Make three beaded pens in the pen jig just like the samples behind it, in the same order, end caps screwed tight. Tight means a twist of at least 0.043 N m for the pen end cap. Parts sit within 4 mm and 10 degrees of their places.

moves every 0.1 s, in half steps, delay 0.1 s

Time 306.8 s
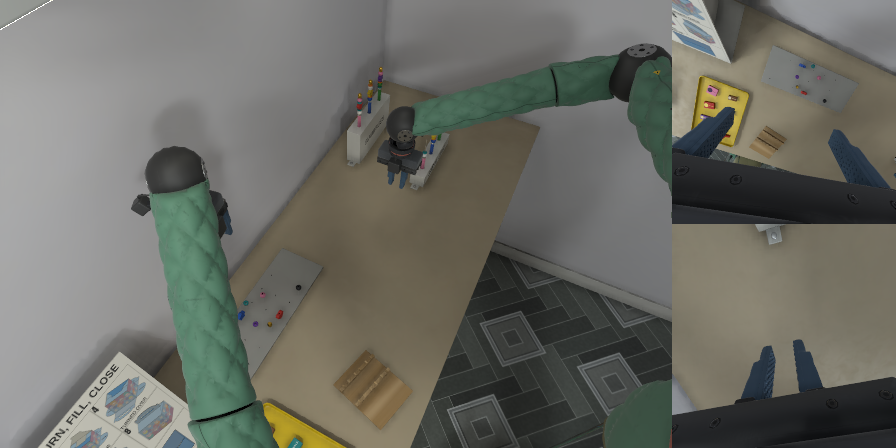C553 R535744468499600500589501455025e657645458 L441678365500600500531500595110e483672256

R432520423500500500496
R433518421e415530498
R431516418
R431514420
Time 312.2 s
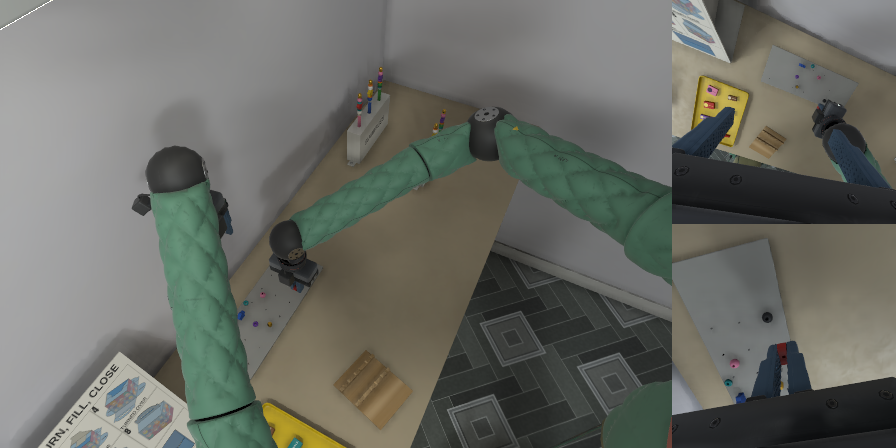C553 R472762399499600501590501456009e586670442 L441678366500600500531500595110e483672256

R570476573
R568476572
R569474575e564476525
R568474572e558472522
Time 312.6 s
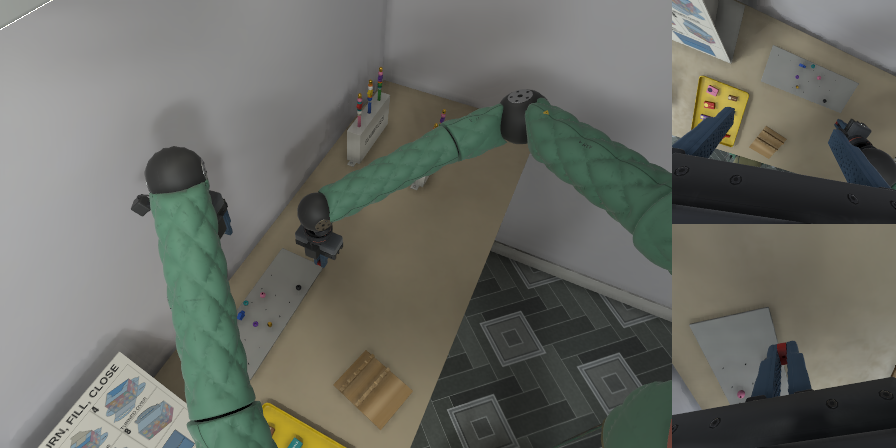C553 R487757415499600501590501456009e604665451 L440678365500600500531500595110e483672256

R567474574
R568476572
R569476571
R570474573
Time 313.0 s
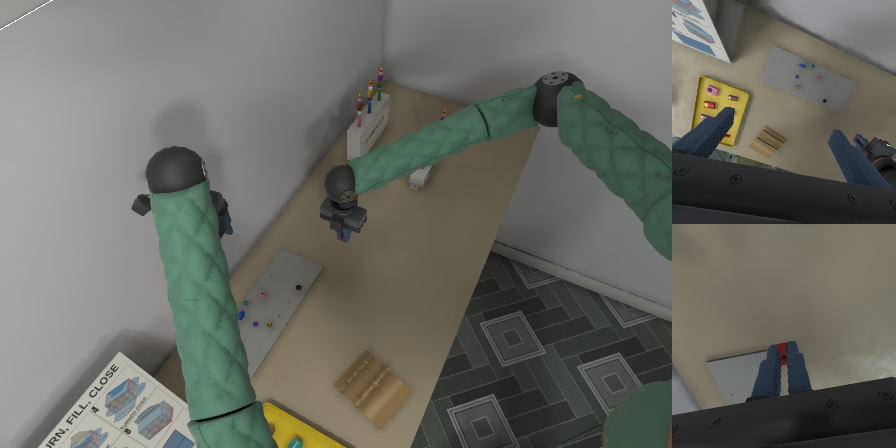C553 R502752432499600500590501456009e621658456 L441678366500600500531500595110e483672256

R571472572
R571472572500498500500
R570472573
R568474572
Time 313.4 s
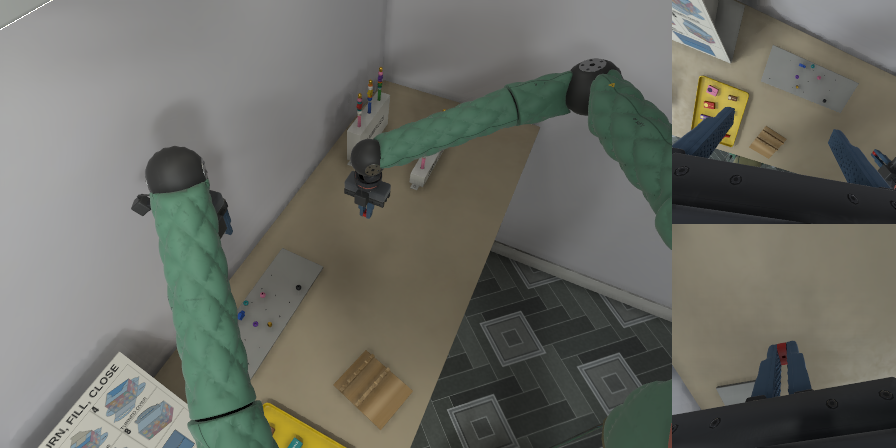C553 R517747448499600500590501457009e638653458 L441678366500600500531500595110e483672256

R568474572
R567476570e543478500
R567476570
R570474573
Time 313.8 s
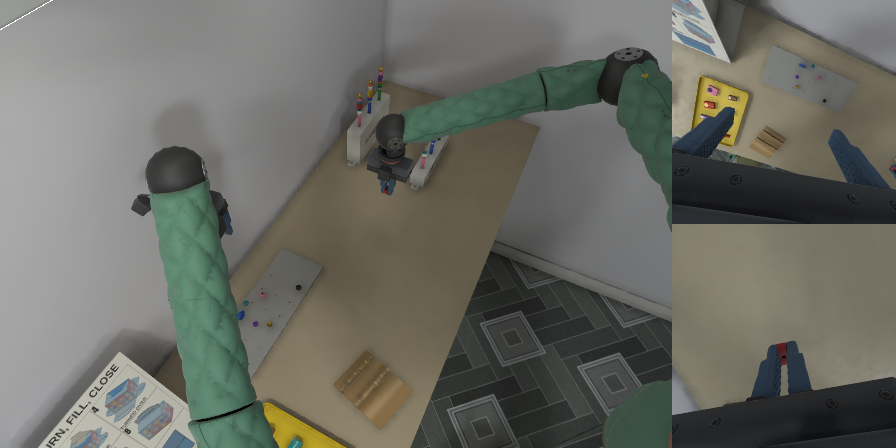C553 R532743465499600500590501457009e653647459 L441678366500600500531500595110e483672256

R573474575
R570474573
R567474570
R568474572
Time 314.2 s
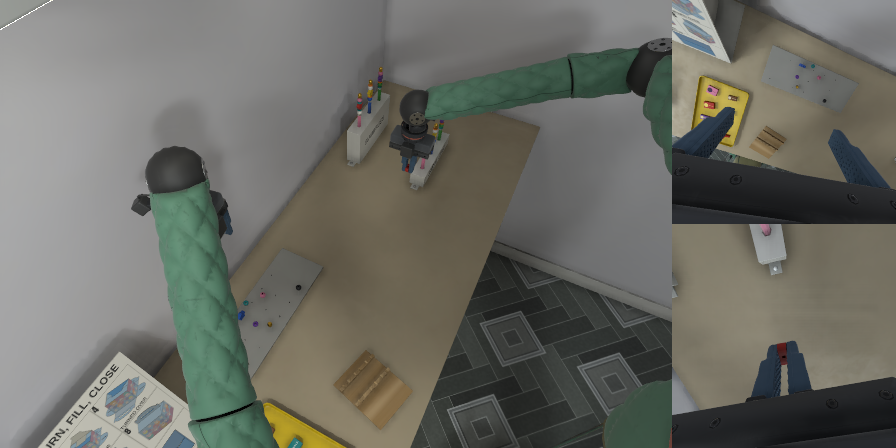C553 R547738481499600500590501457009e666641457 L441678365500600500531500595110e483672256

R563476572
R552482582
R533488583
R512494570
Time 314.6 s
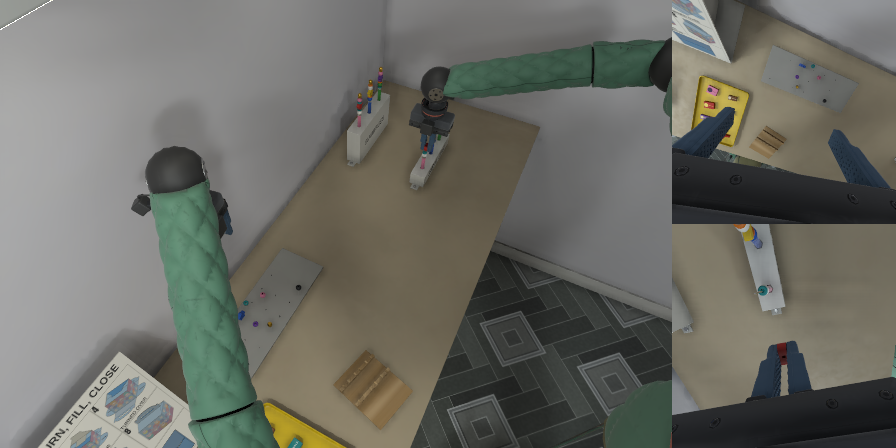C553 R560734498499600500590501457009e674638456 L441678365500600500531500595110e483672256

R499498549
R495498522
R497496505
hold
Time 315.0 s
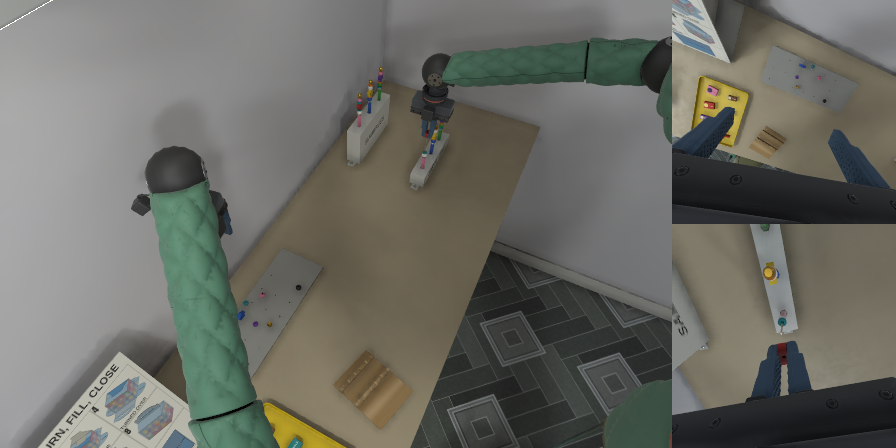C553 R561734511500600500590500457009e671639456 L440678366500600500531500595110e483672256

hold
hold
hold
hold
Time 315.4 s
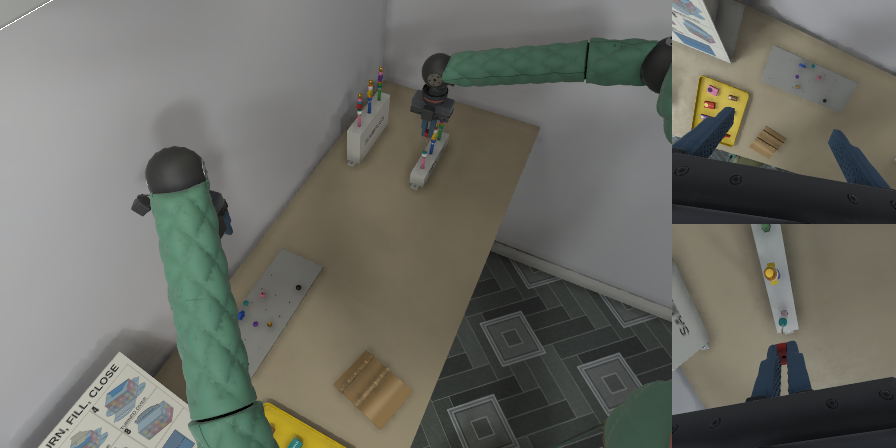C553 R561733510499600500590501457009e671639456 L441678365500600500531500595110e483672256

R507508508
R512518516
R510512510
hold
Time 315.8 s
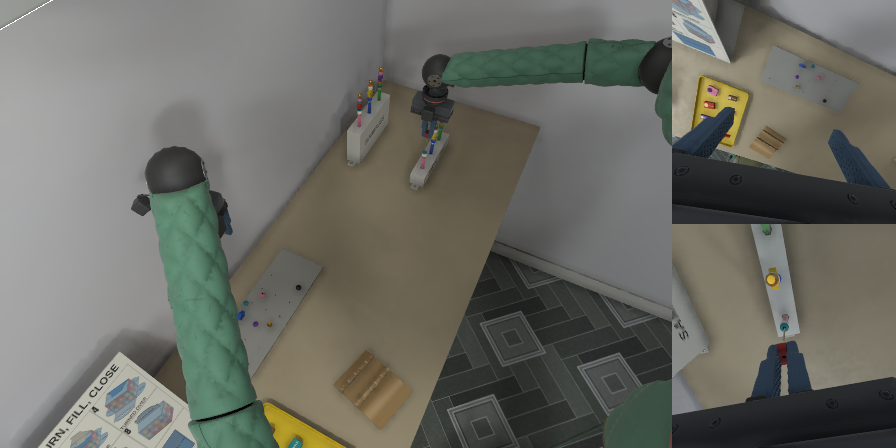C553 R562736512499600500590501457009e670640457 L440678366500600500531500595110e483672256

hold
hold
hold
hold
R500500496
